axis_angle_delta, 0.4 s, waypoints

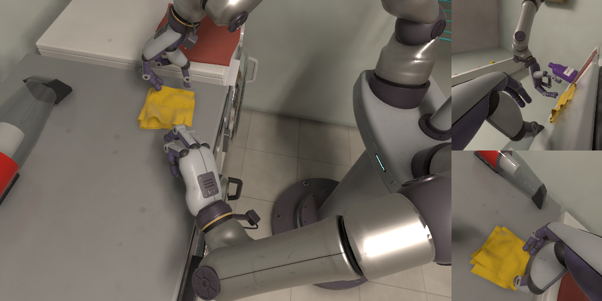R 663 -91 58, -20 4 -98, 96 -20 -20, 54, tips 16 16 137, 26 87 138, 5 87 138, -11 31 88. L 654 111 65, 57 -69 -44, 4 56 -83, 40, tips 17 -23 137, 25 -80 138, 6 -80 138, -11 -31 88. Camera 607 453 574, -9 -55 -83, -100 8 5

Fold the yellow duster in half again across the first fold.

right position: -0.1 -0.4 -3.0; rotation: 0.23 0.97 -0.09 1.9; gripper: 5.6; thumb: 0.0 -0.1 0.0; index: 0.0 0.1 0.0; middle: 0.0 0.1 0.0; ring: 0.0 0.0 0.0
left position: 0.1 0.0 0.0; gripper: 4.1; thumb: 0.0 0.1 -0.1; index: 0.0 0.0 0.0; middle: 0.0 0.0 0.0; ring: 0.0 0.0 0.0
